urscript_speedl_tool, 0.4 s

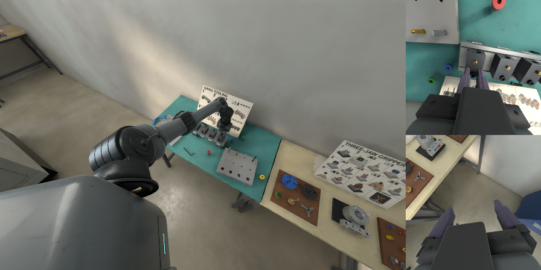R 431 695 -267, 62 79 4, 20 -11 -97, 94. L 147 819 575, 0 100 0, -85 0 52, 18. Base. Head 76 56. Camera 1800, 0 83 56, 100 0 0

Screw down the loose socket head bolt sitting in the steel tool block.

speedl(in_tool([0.000, 0.000, 0.000, 0.00, 0.00, 0.00]), a=5) # right
rq_move(0) # right
speedl(in_tool([-0.001, -0.001, 0.000, 0.00, -0.01, -2.04]), a=5) # left
rq_move(207) # left
set_base([0.000, 0.000, 0.000])
set_head([0.00, 0.00])
